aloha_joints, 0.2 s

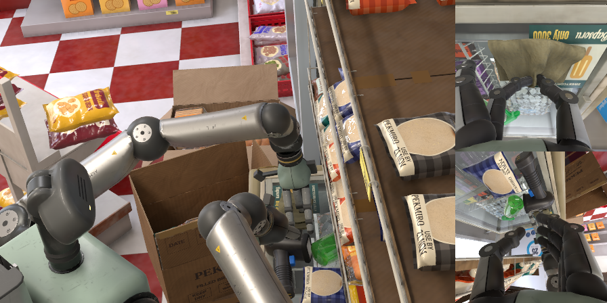R joints -11 115 66 141 -73 26 60, 416 -221 1007, 57 23 -79, -38 93 0, 19, tips 0 -19 145, 23 17 147, 0 18 147, -23 17 147. L joints 114 -14 -112 42 -80 37 5, 640 -90 847, 8 -13 -99, 79 61 -1, 2, tips 0 16 147, 23 -90 139, 0 -4 142, -23 -104 128. Torso joints 479. Camera -379 -1018 2109, 52 60 -61, 69 -71 -11
[1.997, -0.240, -1.961, 0.727, -1.388, 0.642, 0.079, 0.02, 0.000, 0.016, 0.147, 0.023, -0.090, 0.139, 0.000, -0.004, 0.142, -0.023, -0.104, 0.128, -0.188, 2.002, 1.155, 2.458, -1.268, 0.460, 1.054, 0.15, 0.000, -0.019, 0.145, 0.023, 0.017, 0.147, 0.000, 0.018, 0.147, -0.023, 0.017, 0.147, 0.479]

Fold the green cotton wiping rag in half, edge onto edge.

[2.001, -0.235, -1.957, 0.732, -1.392, 0.643, 0.078, 0.00, 0.000, 0.011, 0.145, 0.023, -0.090, 0.139, 0.000, 0.001, 0.140, -0.023, -0.104, 0.128, -0.188, 2.002, 1.155, 2.457, -1.268, 0.460, 1.053, 0.15, 0.000, -0.020, 0.145, 0.023, 0.017, 0.147, 0.000, 0.018, 0.147, -0.023, 0.017, 0.147, 0.478]
